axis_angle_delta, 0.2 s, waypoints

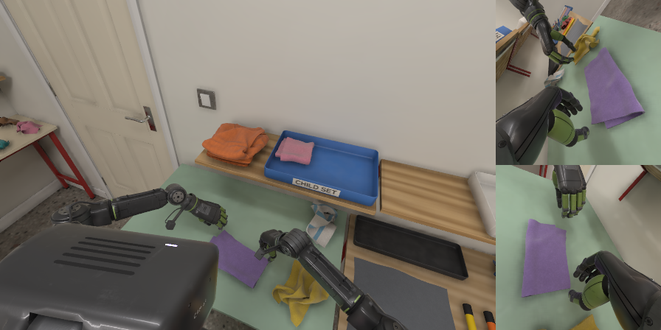R 456 -42 103, -11 1 -99, 71 70 -7, 25, tips 15 27 124, 21 67 125, 4 67 125, -13 67 122, -27 69 110. L 497 194 101, 27 -2 -96, -8 100 -4, 33, tips 15 -23 124, 21 -71 125, 4 -71 126, -13 -71 121, -27 -73 109. Base. Camera 28 -136 923, 69 28 -67, 37 -93 0

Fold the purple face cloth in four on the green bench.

right position: 0.0 0.0 0.0; thumb: 0.0 0.0 0.0; index: 0.0 0.0 0.0; middle: 0.0 0.1 0.0; ring: 0.0 0.0 0.0; little: 0.0 0.0 0.0
left position: 0.9 -1.5 -1.4; rotation: 0.13 0.67 -0.73 7.3; gripper: 3.2; thumb: 0.0 0.0 0.0; index: 0.0 0.0 0.0; middle: 0.0 0.0 0.0; ring: 0.0 0.0 0.0; little: 0.0 0.0 0.0
base: 0.0 0.0 0.0
